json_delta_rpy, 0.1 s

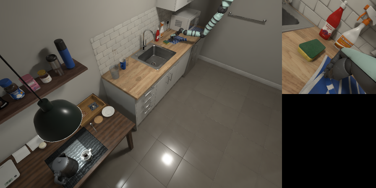R 559 130 189, 5 0 -100, 100 2 5, 0, tips 14 37 126, 21 49 125, 5 48 126, -11 47 122, -28 48 109. Base. Camera -401 2166 1397, 40 -50 -77, -78 -62 -1

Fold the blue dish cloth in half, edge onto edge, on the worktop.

{"arm": {"position": {"x": 2.7, "y": 0.8, "z": 2.0}, "rotation": {"roll": 0.0, "pitch": 0.0, "yaw": -0.5}}}
